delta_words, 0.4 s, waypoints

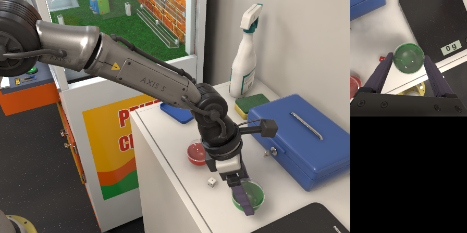R 137 548 411, 38 92 -3, -8 0 -100, 64. Camera 631, -1 64 77, 100 1 0

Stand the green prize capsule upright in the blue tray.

R left 38 up 43 away 142 ccw 16 close 5
